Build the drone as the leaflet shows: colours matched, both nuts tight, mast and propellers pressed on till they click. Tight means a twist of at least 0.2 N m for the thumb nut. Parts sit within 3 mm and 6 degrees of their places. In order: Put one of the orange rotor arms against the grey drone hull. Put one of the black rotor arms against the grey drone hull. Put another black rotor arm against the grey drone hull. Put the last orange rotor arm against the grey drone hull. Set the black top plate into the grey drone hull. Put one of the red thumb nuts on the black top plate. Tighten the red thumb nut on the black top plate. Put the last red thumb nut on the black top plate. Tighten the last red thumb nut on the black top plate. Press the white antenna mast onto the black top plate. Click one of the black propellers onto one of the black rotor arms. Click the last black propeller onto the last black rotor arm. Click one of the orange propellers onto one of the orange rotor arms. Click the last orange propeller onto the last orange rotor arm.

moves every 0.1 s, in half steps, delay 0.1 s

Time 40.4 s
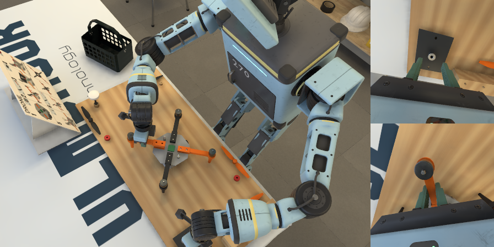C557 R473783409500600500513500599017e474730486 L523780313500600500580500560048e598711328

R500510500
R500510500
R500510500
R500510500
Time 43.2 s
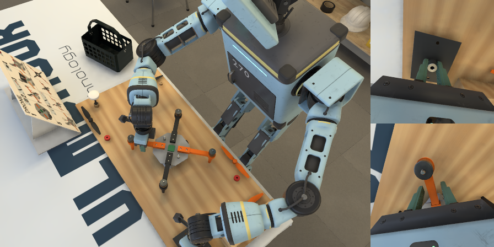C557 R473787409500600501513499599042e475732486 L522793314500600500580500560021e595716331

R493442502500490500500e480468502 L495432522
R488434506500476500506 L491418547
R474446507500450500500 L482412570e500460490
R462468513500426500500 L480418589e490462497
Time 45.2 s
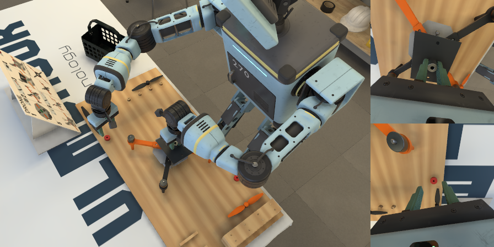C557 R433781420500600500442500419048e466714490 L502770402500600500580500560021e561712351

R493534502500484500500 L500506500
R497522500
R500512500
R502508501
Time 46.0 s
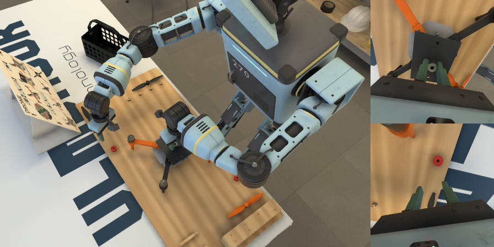C557 R431789421500600500455500411048e468718487 L502772402500600500580500560021e561713351

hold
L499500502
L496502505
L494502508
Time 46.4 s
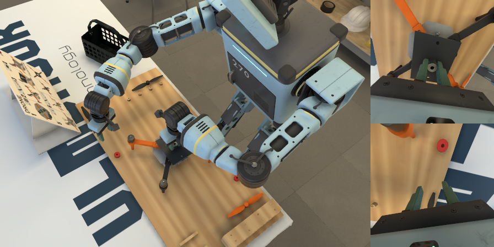C557 R431789421500600500455500411048e468718487 L502772402500600500580500560021e561713351

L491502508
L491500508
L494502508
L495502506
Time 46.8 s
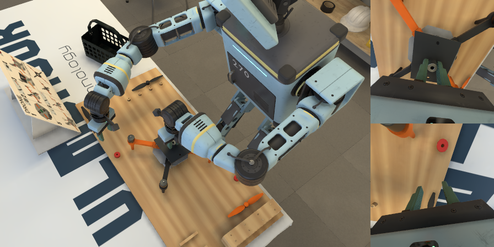C557 R431789421500600500455500411048e468718487 L501772404500600500580500560021e559713353

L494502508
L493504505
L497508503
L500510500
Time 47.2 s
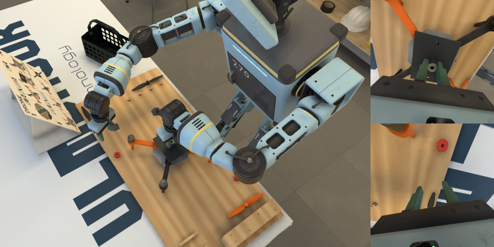C557 R431789421500600500455500411048e468718487 L499773405500600500580500560021e558714355

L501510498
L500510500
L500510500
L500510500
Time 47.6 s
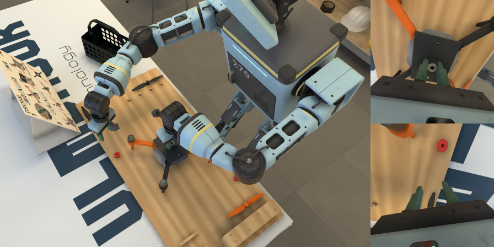C557 R431789421500600500455500411048e468718487 L499776405500600500580500560021e558715355

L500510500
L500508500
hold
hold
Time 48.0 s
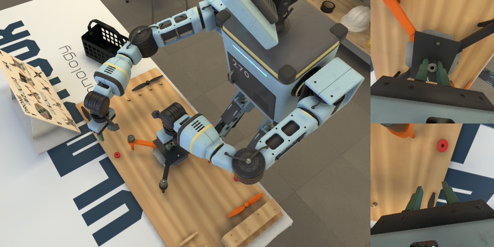C557 R431789421500600500455500411048e468718487 L499777405500600500580500560021e559716355

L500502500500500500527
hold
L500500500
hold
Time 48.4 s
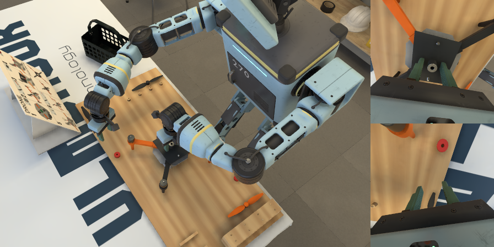C557 R431789421500600500455500411048e468718487 L499778405500600499580500560048e558716355

hold
hold
R505498491500488500500 L500480500
R511494483500472500500 L504460498500496500500
R520490472499454502500 L526452490500478500500
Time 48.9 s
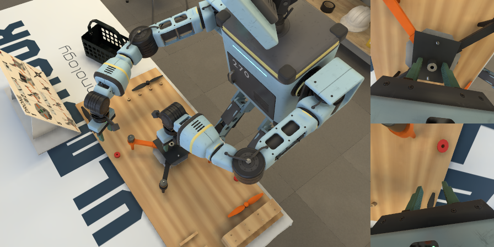C557 R432789420500600500458500409048e468718487 L499776405500600499580500560048e558715355

R527488463500440503500 L552456480500458500500
R534486455502428501500e505486468 L579472472500434500500
R537484450500420500500e507484462 L601492464500416500500
R535484451500420500500e510488465 L609500460501410498500
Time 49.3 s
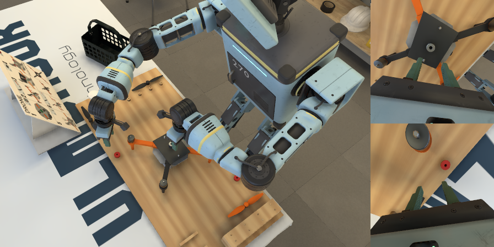C557 R437787413500600500501500400048e469716481 L510767401500600500558501581048e566713347

R531486455499428502500e512490466 L608500461501410498500
R524504468500446500500e513498472 L611506461500408497500
R514518480500468500500 L608506461498408499500
R508526493500484500500 L608518461500408497500
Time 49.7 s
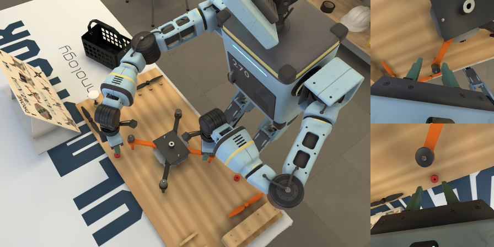C557 R444784403500600500552500414048e472714474 L534767392499600500492500600048e586717334

R503518497 L604528460501408498500
R498512499 L603544462501412498500
R500506500 L596556467500420497500
R500502500 L570558477498442499500
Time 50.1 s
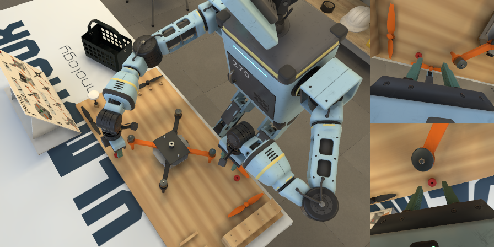C557 R445789402500600500558500418048e473716472 L557774384499600501430499572048e613721329

L540554489498468499500e549506503
L517540495500486500500
L504524498500496500500
L500514500
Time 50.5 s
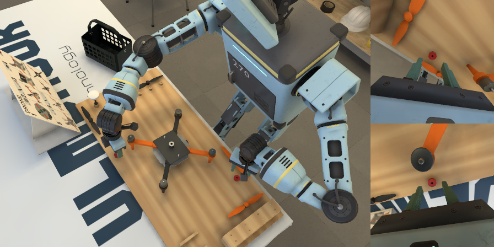C557 R445789402500600500558500418048e473716472 L568785381499600500412499548048e626723329

L500508500
L500504500
hold
hold
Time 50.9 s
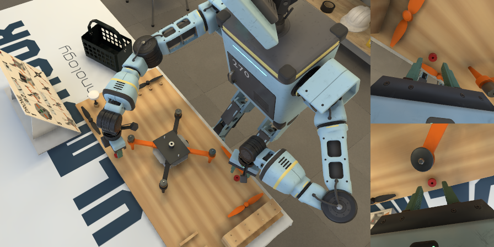C557 R445789402500600500558500418048e473716472 L568787380500600500412500548048e626723330

R499520502500502500500
R496540502
R497548500500502503500
R497540500
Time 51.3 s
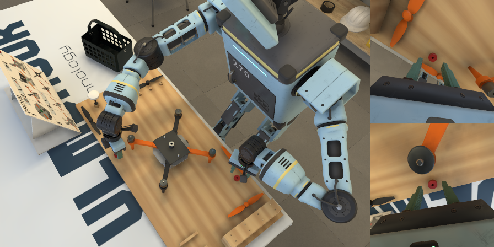C557 R445794402500600500557500418048e475719471 L568787381500600500412500548048e626724330

R500526500
hold
hold
R500500500500500500460
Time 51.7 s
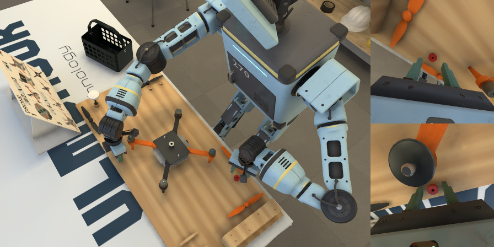C557 R444799402499600500556501417048e477721469 L568787381500600500412500548048e626724330

R500500500500500500460
R500500500500500500460
R500500500500500500466
hold
